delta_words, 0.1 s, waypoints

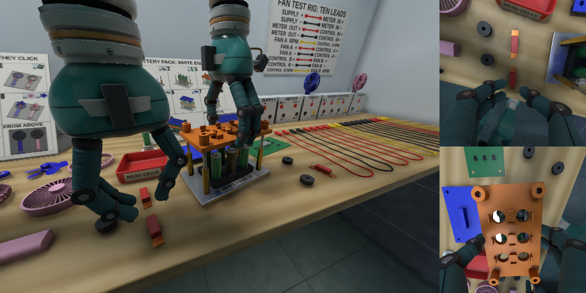R 14 91 272, 0 100 0, 56 0 -83, 85, tips 0 -52 146, 12 50 147, -12 50 147. L -95 136 142, 0 100 0, 83 0 55, 21, tips 0 19 145, 12 -18 147, -12 -19 147. Head -6 25. Camera 200, 0 42 91, 100 0 0

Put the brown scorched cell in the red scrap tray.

R right 1 up 32 tipaway 0 close 14t500536495i500472497m500471497 L right 1 up 2 tipaway 0 open 1t500499500i500501500m500501500 E499499
